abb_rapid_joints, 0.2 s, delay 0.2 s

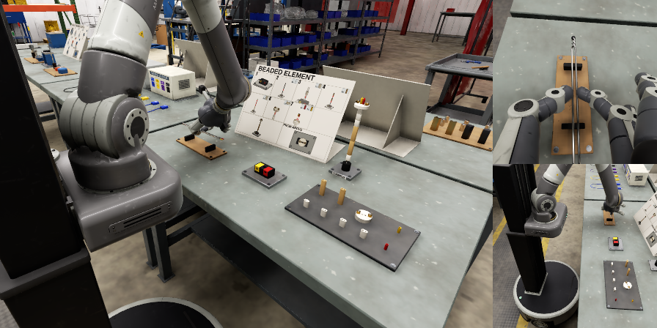R joints -35 29 -18 129 72 59 -77, 460 330 78, -1 71 -71, 100 5 5, 4, tips 0 -15 175, 30 100 175, 0 12 177, -30 96 176. Torso joints 710. Camera -52 -535 504, 56 66 -50, 77 -64 2
MoveAbsJ [-34.5,29.0,-18.3,128.5,71.9,59.5,-77.3], vmax, fine, tool0;
g_MoveTo 3.8;
Set_thumb [0.0,-14.8,175.0];
Set_index [30.3,99.8,174.7];
Set_middle [0.0,12.3,177.5];
Set_ring [-30.3,95.9,175.6];
Set_torso [710.2];

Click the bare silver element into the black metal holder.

MoveAbsJ [-36.0,27.7,-20.1,128.5,70.3,60.3,-75.7], vmax, fine, tool0;
g_MoveTo 0.0;
Set_thumb [0.0,2.7,167.3];
Set_index [30.3,99.5,174.8];
Set_middle [0.0,-14.9,163.6];
Set_ring [-30.3,95.5,175.8];
Set_torso [708.9];
